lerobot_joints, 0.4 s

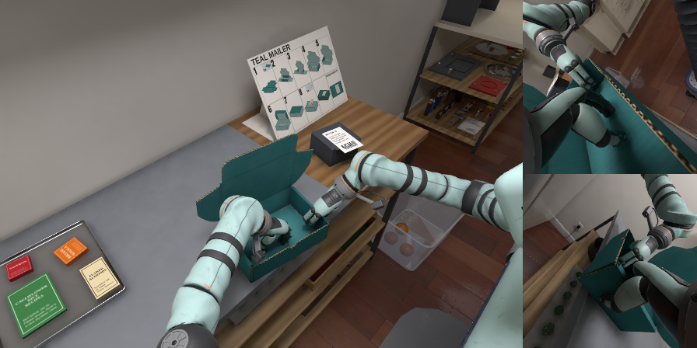R joints 31 47 -23 114 89 -77 -16, 472 -160 877, 28 3 -96, 23 97 9, 4, tips 13 33 103, 16 48 104, 4 50 104. L joints 76 30 -68 79 113 -68 -31, 500 -35 867, 11 2 -99, 22 98 4, 36, tips 13 -15 104, 18 -63 106, 4 -63 105. Torso joints 234. Base. Camera 170 332 1575, 52 -51 -68, -70 -72 0
{"right_j1.pos": 31.0, "right_j2.pos": 47.4, "right_j3.pos": -23.0, "right_j4.pos": 114.4, "right_j5.pos": 89.1, "right_j6.pos": -77.0, "right_j7.pos": -15.8, "right_grip.pos": 5, "right_thumb_x.pos": 13.2, "right_thumb_y.pos": 32.6, "right_thumb_z.pos": 103.0, "right_index_x.pos": 16.2, "right_index_y.pos": 48.3, "right_index_z.pos": 104.3, "right_middle_x.pos": 3.7, "right_middle_y.pos": 49.7, "right_middle_z.pos": 103.5, "left_j1.pos": 76.0, "left_j2.pos": 30.2, "left_j3.pos": -67.8, "left_j4.pos": 79.2, "left_j5.pos": 113.1, "left_j6.pos": -67.6, "left_j7.pos": -30.5, "left_grip.pos": 44, "left_thumb_x.pos": 12.8, "left_thumb_y.pos": -14.7, "left_thumb_z.pos": 104.1, "left_index_x.pos": 17.6, "left_index_y.pos": -62.9, "left_index_z.pos": 105.8, "left_middle_x.pos": 3.8, "left_middle_y.pos": -62.9, "left_middle_z.pos": 105.1, "t1.pos": 233.8, "forward.pos": 0.0, "left.pos": 0.0, "turn_left.pos": 0.0}

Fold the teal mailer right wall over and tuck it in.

{"right_j1.pos": 32.9, "right_j2.pos": 46.9, "right_j3.pos": -25.0, "right_j4.pos": 114.0, "right_j5.pos": 87.7, "right_j6.pos": -80.7, "right_j7.pos": -12.8, "right_grip.pos": 0, "right_thumb_x.pos": 16.2, "right_thumb_y.pos": 56.8, "right_thumb_z.pos": 90.6, "right_index_x.pos": 16.5, "right_index_y.pos": 33.8, "right_index_z.pos": 98.0, "right_middle_x.pos": 4.0, "right_middle_y.pos": 41.7, "right_middle_z.pos": 99.8, "left_j1.pos": 75.9, "left_j2.pos": 29.8, "left_j3.pos": -68.1, "left_j4.pos": 78.7, "left_j5.pos": 112.6, "left_j6.pos": -67.5, "left_j7.pos": -30.7, "left_grip.pos": 50, "left_thumb_x.pos": 12.3, "left_thumb_y.pos": -14.3, "left_thumb_z.pos": 104.1, "left_index_x.pos": 18.6, "left_index_y.pos": -71.9, "left_index_z.pos": 105.8, "left_middle_x.pos": 3.9, "left_middle_y.pos": -62.6, "left_middle_z.pos": 104.7, "t1.pos": 233.6, "forward.pos": 0.0, "left.pos": 0.0, "turn_left.pos": 0.0}
